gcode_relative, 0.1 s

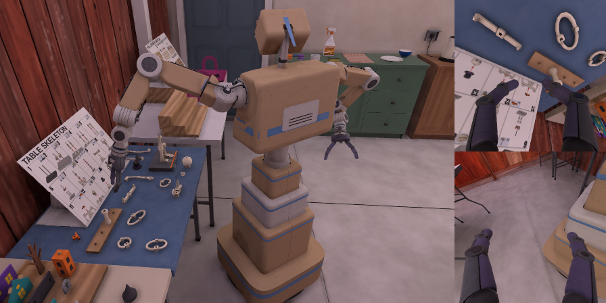R -113 -324 54, -65 56 -51, 74 62 -26, 126, tips 0 -74 146, 0 74 147. L 134 734 130, 2 31 -95, -100 3 -1, 39, tips 0 28 146, 0 -28 146. Base. Camera -928 819 881, 74 -43 -53, -51 -86 -1

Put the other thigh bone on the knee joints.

T1 G91 G1 X-0.1 Y0.4 Z0.2
T2 G91 G1 X-14.4 Y15.1 Z-0.6 A-0.6 B0.0 C6.6 S40.0
